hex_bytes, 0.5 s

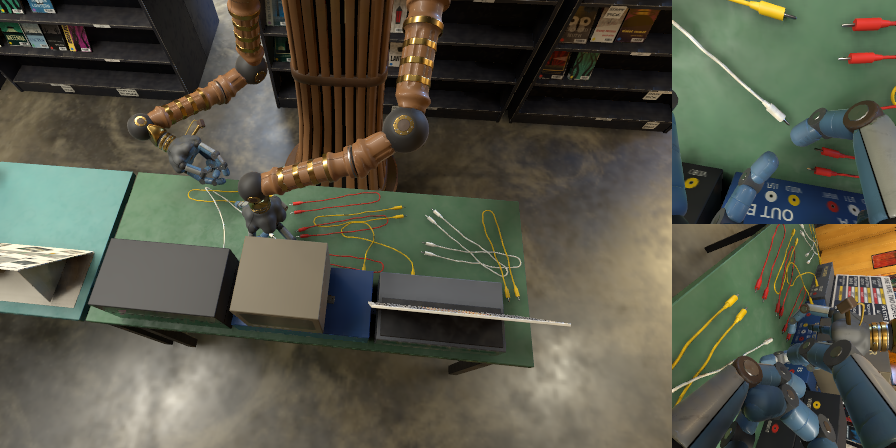R -397 1110 681, 83 40 -40, -18 -49 -86, 0, tips 0 16 155, 18 1 179, 0 -24 111, -17 0 179. L -245 1199 527, -1 100 0, 62 1 79, 26, tips 0 23 163, 144 0 160, 0 -23 163, -146 0 158. Base. Camera 2061, -2 91 41, 100 3 0

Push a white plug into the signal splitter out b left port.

802807800800800800FFF8008037ED8008008008008008008008008007EE7EA8447E87DF7C5DDC800800800800800800800800800800800800800800800
